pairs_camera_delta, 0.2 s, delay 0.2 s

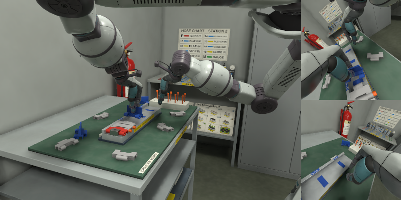R 52 -2 1195, -29 91 29, 4 -29 96, 9, tips 22 37 153, 23 79 155, 9 55 93. L -73 38 1070, 0 96 29, -36 27 -89, 0, tips 22 -47 152, 25 -68 155, 9 -56 78. Base. Camera 424, 2 -97 -25

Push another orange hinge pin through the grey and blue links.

R: position x=+23 y=-36 z=+84 rotation rx=+1.3 ry=-2.7 rz=-17.3 grip=+1 index index_x=+0 index_y=+0 index_z=+0 middle middle_x=+0 middle_y=+0 middle_z=+0 | L: position x=-1 y=-1 z=+0 rotation rx=-0.1 ry=-0.1 rz=-0.1 thumb thumb_x=+2 thumb_y=-8 thumb_z=-3 index index_x=+1 index_y=+8 index_z=-3 middle middle_x=+0 middle_y=+0 middle_z=+0 | base forward=+0 left=+0 turn_left=+0.0
